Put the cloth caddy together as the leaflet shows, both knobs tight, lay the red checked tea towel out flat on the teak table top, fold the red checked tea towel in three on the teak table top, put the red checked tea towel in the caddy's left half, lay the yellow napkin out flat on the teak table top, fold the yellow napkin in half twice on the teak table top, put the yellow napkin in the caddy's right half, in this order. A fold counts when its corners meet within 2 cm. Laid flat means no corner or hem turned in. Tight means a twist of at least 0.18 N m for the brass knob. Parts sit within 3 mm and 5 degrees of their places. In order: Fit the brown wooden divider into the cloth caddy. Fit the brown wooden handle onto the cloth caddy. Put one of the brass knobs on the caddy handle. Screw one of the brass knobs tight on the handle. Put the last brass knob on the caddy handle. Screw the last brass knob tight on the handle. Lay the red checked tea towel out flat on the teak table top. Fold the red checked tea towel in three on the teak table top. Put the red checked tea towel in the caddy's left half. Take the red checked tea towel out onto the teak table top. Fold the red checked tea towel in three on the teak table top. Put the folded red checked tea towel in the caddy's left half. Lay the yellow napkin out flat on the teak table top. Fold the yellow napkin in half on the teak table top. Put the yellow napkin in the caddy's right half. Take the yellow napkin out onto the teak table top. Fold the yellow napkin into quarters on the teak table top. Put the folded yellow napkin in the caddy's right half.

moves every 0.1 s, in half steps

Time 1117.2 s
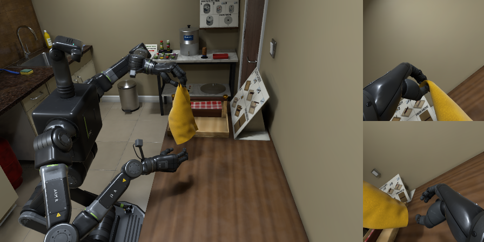C533 R487665456535526590594496465042t515519624i523575626m506576626r490540566l478539559e399671362 L494605495562576481427565522000t516459623i523445624m506445625r490457556l478458551e437599589

hold
hold
hold
hold
hold
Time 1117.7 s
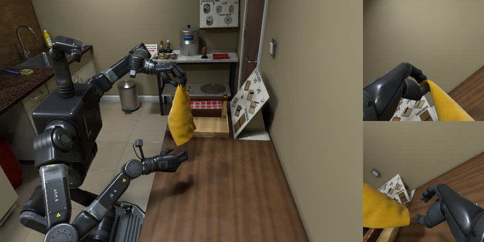C533 R487665456535526590594496465042t515519624i523575626m506576626r490540566l478539559e399671362 L494605495562576481427565522000t516459623i523445624m506445625r490457556l478458551e437599589

hold
hold
hold
hold
hold
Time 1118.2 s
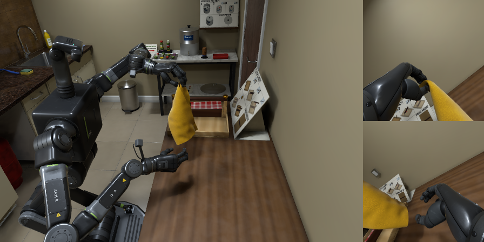C533 R487665456535526590594496465042t515519624i523575626m506576626r490540566l478539559e399671362 L494605495562576481427565522000t516459623i523445624m506445625r490457556l478458551e437599589

hold
hold
hold
hold
hold
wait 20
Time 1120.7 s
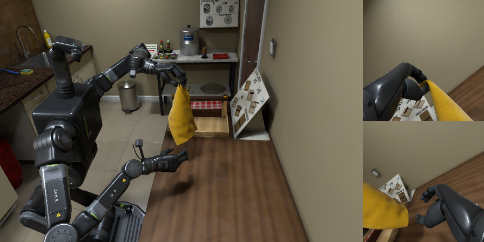C533 R487665456535526590594496465042t515519624i523575626m506576626r490540566l478539559e399671362 L494605495562576481427565522000t515459623i523445624m506445625r490457556l478458551e437599589

hold
hold
hold
hold
hold
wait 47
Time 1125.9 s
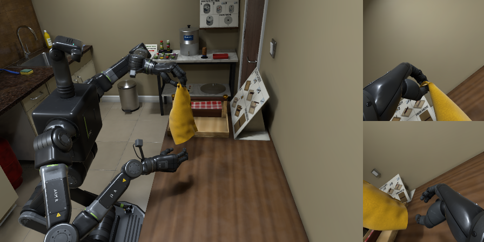C533 R487665456535526590594496465042t515519624i523575626m506576626r490540566l478539559e399671362 L494605495562576481427565522000t515459623i523445624m506445625r490457556l478458551e437599589

hold
hold
hold
hold
hold
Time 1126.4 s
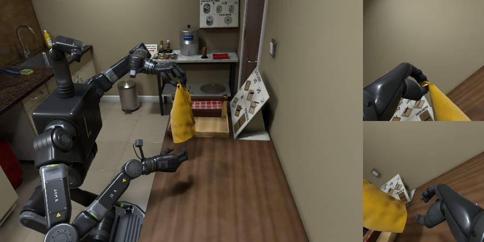C533 R487665456535526590594496465042t515519624i523575626m506576626r490540566l478539559e399671362 L494605495562576481427565522000t515459623i523445624m506445625r490457556l478458551e437599589

hold
hold
hold
hold
hold
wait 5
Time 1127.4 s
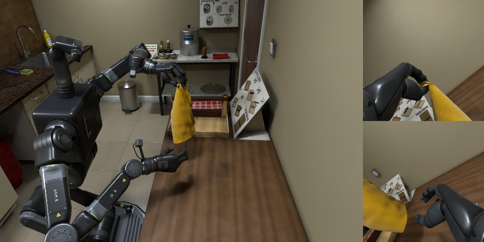C533 R487665456535526590594496465042t515519624i523575626m506576626r490540566l478539559e399671362 L494605495562576481427565522000t515459623i523445624m506445625r490457556l478458551e437599589

hold
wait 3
Rm500499500
R501496503500498500500m500500499 L498498504500506500500
L498496504500510500500
R504494502502496501500 L502496505500516500500
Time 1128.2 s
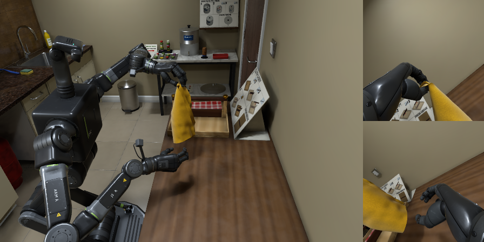C533 R487665457534526591594496466042t515519624i523575626m506575625r490540566l478539559e400671362 L494605495561576478428565525000t515459623i523445624m506445625r490457556l478458551e436600590

R505494503502494501500 L502498505500522500500
R508496502502494501500m500500501 L503498506500526500500
R508496502502494501500t500499500i500501500 L502498505500528500500
R508496502502494501500 L502496505500530500500
R507494504502492501500 L502496505498530499500
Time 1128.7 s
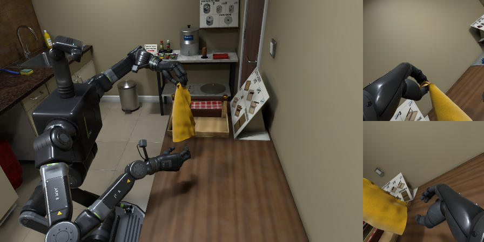C533 R489664457528525593596498471043t515518624i523576626m506575626r490540566l478539559e402668361 L494605496554577465435564541000t515459623i523445624m506445625r490457556l478458551e432605597

R509494505502492501500 L502496505498530499500
R509492505502492501500m500501500 L502498505500530500500e481504519
R509494505502494501500 L503498504500530500500
R507494504500494500500 L503496504500530500500
R507498504502494501500 L503500504500530500500
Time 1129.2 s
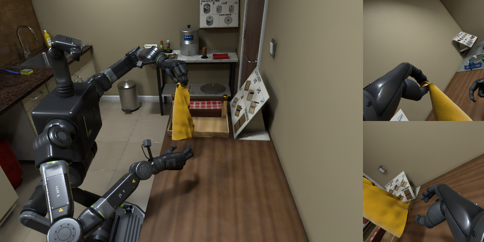C533 R491663458522524595597499477043t515518624i523576626m506576626r490540566l478539559e405664361 L495604496543577453448564557000t515459623i523445624m506445625r490457556l478458551e428607601

R508496502502492501500 L504496505500530500500
R510496503502492501500 L504496505500530500500
R509496505502494501500 L504496505498530499500
R509496505502494501500 L503498504498530499500
R507494504502492501500t500499500i500501500 L503498504500532500500
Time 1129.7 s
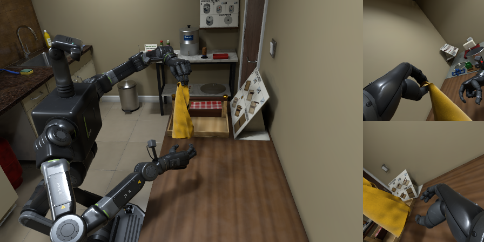C533 R494662460516522596599500483043t515518624i523576626m506576626r490540566l478539559e408660360 L496604496530576443464565567000t515459623i523445624m506445625r490457556l478458551e431614600

R508494502500492500500 L501496503500532500500
R508494502500494500500 L502496501500530500500
R507494504502494501500 L502496501500528500500
R507494504502494501500 L501496503500526500500
R505494503 L499496502500520500500
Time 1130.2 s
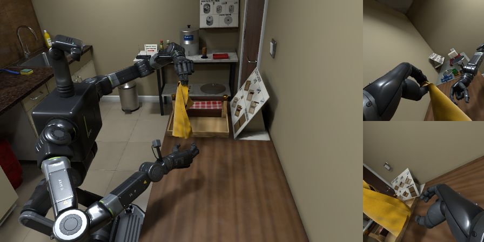C533 R496661460510521597599501489045t515517624i523576626m506576626r490540566l478539559e412654359 L496604497515576437482565574000t515459623i523445624m506445625r490457556l478458551e438621594

R502496501500498500500 L499496502500514500500
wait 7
L497498501
hold
hold
hold
hold
hold
hold
R499498506503498499500
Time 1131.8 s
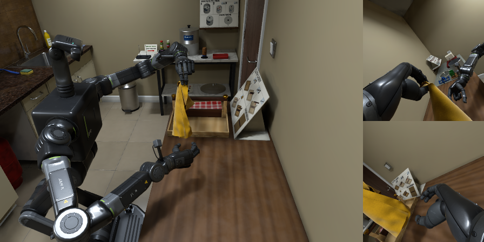C533 R496661460510521597599501490045t515517624i523576626m506576626r490540566l478539559e413653359 L496603497512576437485564575000t515459623i523445624m506445625r490457556l478458551e440622592

R501500512m500501500
R501502521505496498500
R500502527507496499500t500499500i500501500
R499504533509494500500
R499504536509494500500
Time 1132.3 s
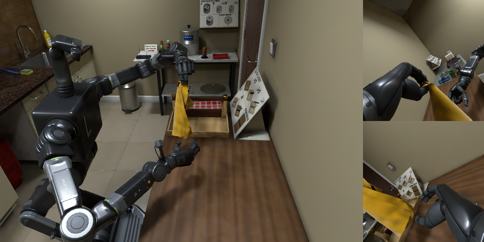C533 R496662466507516598600501493046t515516624i524577626m507577626r490540566l478539559e415656362 L497603497512576437485564575000t515459623i523445624m506445625r490457556l478458551e440622592

R501504537510494498500
R499502536510496498500t500499500i500501500m500501500
R499504531507496499500
R499504529507496499500
R500502522505496498500
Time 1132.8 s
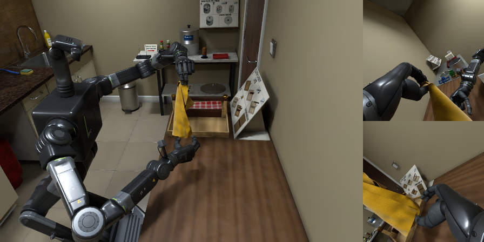C533 R497663474502509600600501498048t515516624i524578626m507578626r490540566l478539559e419662368 L496603497512576437485564575000t515459623i523445624m506445625r490457556l478458551e440622592

R498502517504498500500
R497500510
hold
hold
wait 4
R498496499
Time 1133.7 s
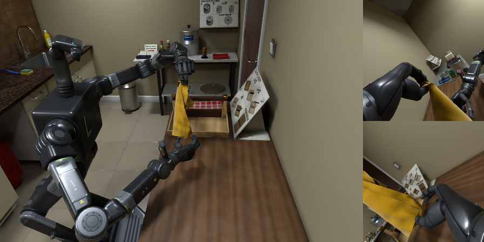C533 R497664477501507600600501498048t515516624i524578626m507578626r490540566l478539559e420664370 L497603497512576437485564575000t515459623i523445624m506445625r490457556l478458551e440622592

hold
hold
hold
R502498510t500498500i500502500m500502500
R505496521501502498500
R507496526t500497500i500503500m500503500
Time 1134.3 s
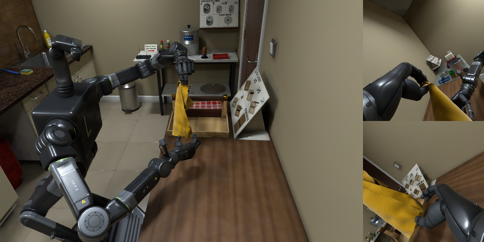C533 R497663479502506600600500498051t514514624i524580626m507580626r490540566l478539559e421666371 L496603497512576437485564575000t515459623i523445624m506445625r490457556l478458551e440622592

R508496524500504500500
R506496523t501498500i500502500m500502500
R505496525500504500500
R505498530
R503498533500502500500i500500499m500500499
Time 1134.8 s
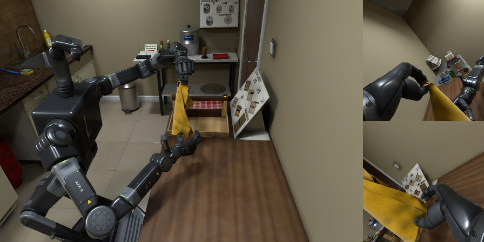C533 R499663486504507600600500496055t515512624i524582626m507582626r490540566l478539559e423673379 L496603497512576437485564575000t515459623i523445624m506445625r490457556l478458551e440622592

R501500537e516522531
R499498536t500503500i500497500m500497500 Le499496502
R497498523i500499500m500499500
R495496509t500507499i500497500m500497500r500500498l501500499
R493498501t500504500i500496500m500496500r500501500l500500501
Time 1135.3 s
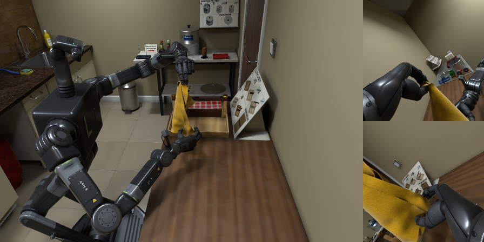C533 R499663492505507600600500495048t515517624i524579625m507579625r490540565l479539559e425677384 L496603497512576437485565575000t515459623i523445624m506445625r490457556l478458551e440622592

R493496501t500504500i500493500m500492500r500500501
R493496501t500503500i500495500m500495500r500500501l500500501
R493498501t499506500i500494500m500494500
R493498501t499509500m500495500
R493498501t500505500i500494500m500493500
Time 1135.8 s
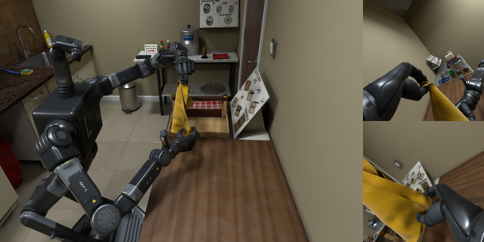C533 R498663492505507600600500495031t515525624i524571625m507570625r490540566l479539560e424678385 L497603497512576437485565575000t515459623i523445624m506445625r490457556l478458551e440622593

R493498501t500505500
R494498499t500503500i500496500m500495500
R493498492t500503500i500496500m500496500
R494498486t500504500i500496500m500496500
R497498480t500501500i500499500m500499500
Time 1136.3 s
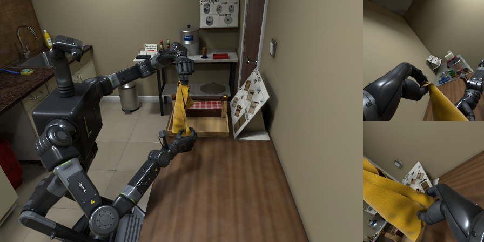C533 R497663490505507600600500495019t515530624i524564625m507563625r490540566l479539560e423678383 L496603497512576437485565575000t515459623i523445624m506445625r490457556l478458551e440622592

R498498478t501506498i500498499m500497499r500500498l500500499
R496496478t501511497i499495499m499495498r500500497l500500497
R496496478t501512497i499494499m499494498r500500497l501500497
R496498478r500500497
R496498478m500497499r500500497l501501498
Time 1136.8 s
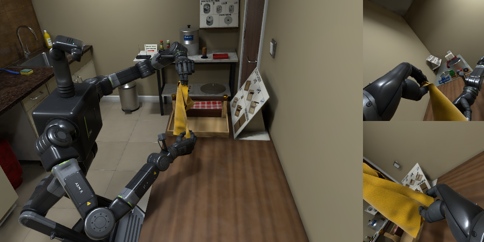C533 R497663485505507600600500495001t516542621i523558624m506557623r490540563l479539557e421675379 L496603497512576437485565575000t515459623i523445624m506445625r490457556l478458551e440622592

R496498478t500501500i500499500m500499500r500500497l500500498
R495498479t499498501r500500497l500500498
R496498487t499496501i501501500m500501501r500500497l500500498
Rt499496502i501501501r500501498 Lt501491497
Rt500496502i501502501l500501499
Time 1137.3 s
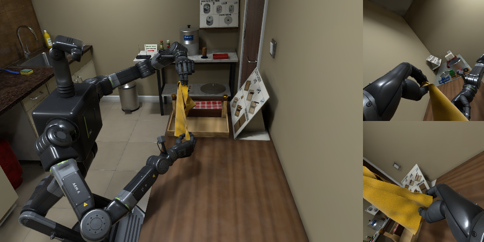C533 R496663481505507600600500495005t515538623i524559625m506557624r490541559l479540554e420673375 L496603497512576437485564575000t515459623i523445624m506445625r490457556l478458551e440622592

Rt500497501m501501501r500501501l500500501
Rr500500503l500500502
Rt500499500l500500503
Rr500500503l500500503
hold
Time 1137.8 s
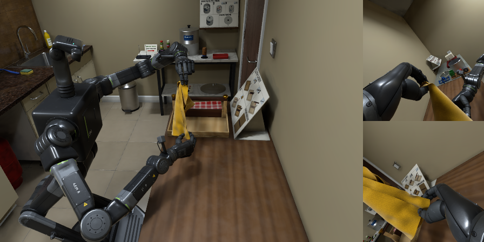C533 R496663482505507600600500495008t515536624i524560625m507558625r490541562l478540557e420673375 L496603497512576437485564575000t515459623i523445624m506445625r490457556l478458551e440622592

Rt500499500r500500502
Rl500499501
Rr500500502
hold
hold
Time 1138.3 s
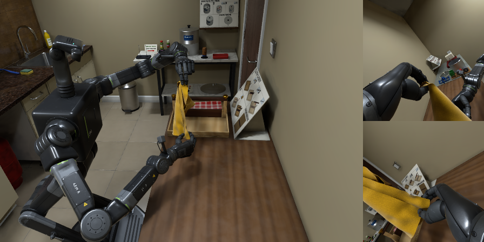C533 R496663482505507600600500495009t515535624i524560625m507558625r490541565l478539558e420673375 L496603497512576437485564575000t515459623i523445624m506445625r490457556l478458551e440622592

Rl501500501
hold
hold
Rt500498500i500501500m500504500
hold
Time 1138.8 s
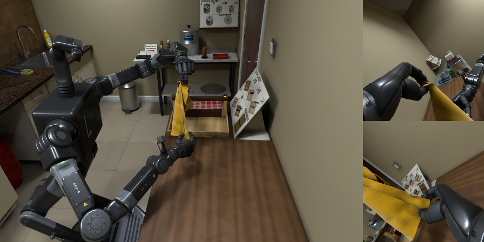C533 R496663482505507600600500495011t515534624i524560625m507559625r490541565l479539559e420673375 L496603497512576437485564575000t515459623i523445624m506445625r490457556l478458551e440622592

hold
hold
Rt500504500i500498500m500496500l500500499
Rt500505500i500497500m500495500r500500498l500501498
Rr500500497l500500498
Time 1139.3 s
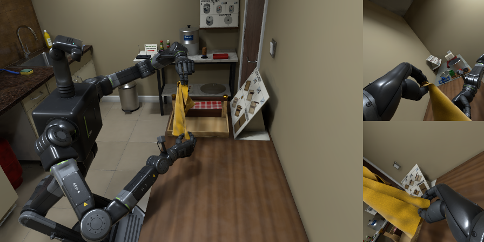C533 R496663482505507600600500495007t515537624i524559625m507558625r490541564l479540557e420673375 L496603497512576437485564575000t515459623i523445624m506445625r490457556l478458551e440622592

Rt500502500i500499500l500500498
Rl500500499
Rt500499500
Rr499500500
Rr499500501l500500501
